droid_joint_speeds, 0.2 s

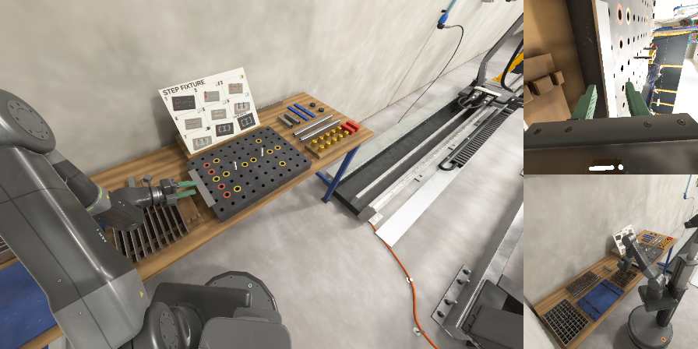R joints 53 54 113 -86 65 76, 150 -463 58, -70 -57 -43, -33 -27 90, 42. Torso joints 480. Base. Head -86 52. Camera -164 -78 663, 4 -62 -79, -100 -7 0

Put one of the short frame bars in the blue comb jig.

[-0.01, 0.01, 0.00, -0.01, 0.02, 0.02, 0.62, 0.000, 0.000, 0.000, 0.00, 0.00, 0.00]
